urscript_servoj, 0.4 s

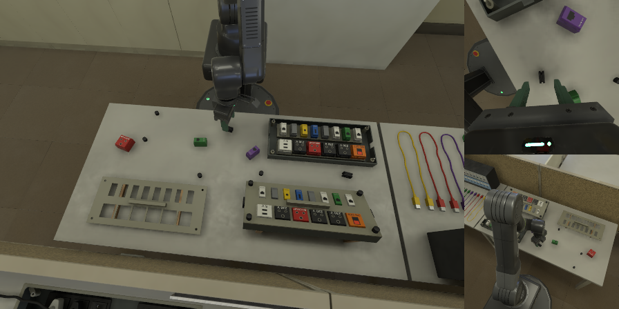R joints -12 36 113 0 31 -63, 422 9 781, 0 0 -100, 97 -25 0, 51. Torso joints 380. Base. Camera 843 76 1430, -41 -6 -91, -10 99 -2
servoj([-0.2056, 0.6261, 1.9681, -0.0038, 0.5497, -1.1055])
rq_move(137)
set_torso([0.380])
set_base([0.000, 0.000, 0.0000])

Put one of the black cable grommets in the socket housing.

servoj([-0.2062, 0.7011, 1.9767, -0.0052, 0.4621, -1.1122])
rq_move(186)
set_base([0.000, 0.000, 0.0001])
